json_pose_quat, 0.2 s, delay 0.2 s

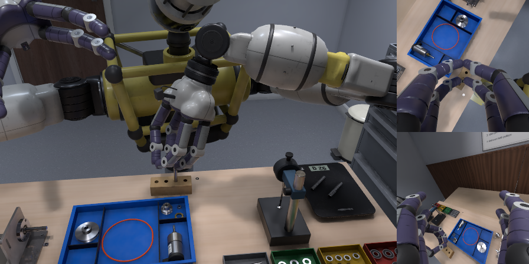R 460 -330 448, 86 44 -28, 38 -89 -24, 202, tips 29 -117 235, 29 116 235, -29 116 235, -29 -116 235. L 388 -108 124, 15 -42 -90, -94 -33 0, 0, tips 29 11 233, 29 -10 233, -29 -16 235, -29 14 235. Camera 1098 -220 686, -80 23 -55, 27 96 0
{"right": {"position": [0.460, -0.330, 0.448], "rotation": [0.214, -0.794, -0.085, -0.562], "gripper": 0.202, "thumb": [0.029, -0.117, 0.235], "index": [0.029, 0.116, 0.235], "middle": [-0.029, 0.116, 0.235], "ring": [-0.029, -0.116, 0.235]}, "left": {"position": [0.388, -0.108, 0.124], "rotation": [0.131, 0.794, -0.563, 0.186], "gripper": 0.000, "thumb": [0.029, 0.011, 0.233], "index": [0.029, -0.010, 0.233], "middle": [-0.029, -0.016, 0.235], "ring": [-0.029, 0.014, 0.235]}}

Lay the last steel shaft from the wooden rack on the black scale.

{"left": {"position": [0.399, -0.046, 0.156], "thumb": [0.029, 0.007, 0.232], "index": [0.029, -0.002, 0.230], "middle": [-0.029, -0.004, 0.230], "ring": [-0.029, 0.002, 0.230]}}
